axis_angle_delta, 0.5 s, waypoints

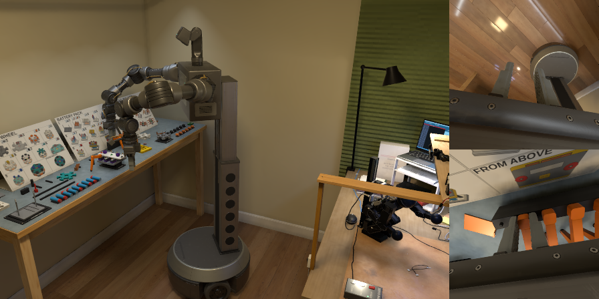R 559 -447 75, 0 0 -100, -65 -76 0, 18. L 447 371 200, 0 0 -100, -17 -99 0, 34. Base. Camera 444 2007 900, -25 -90 -36, -96 26 0

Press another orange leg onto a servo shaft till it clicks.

right position: 0.0 0.0 1.4; rotation: -0.97 0.22 -0.08 0.5; gripper: 0.0
left position: 0.0 0.0 0.0; rotation: -0.95 0.31 -0.10 0.1
base: 0.0 0.0 0.0
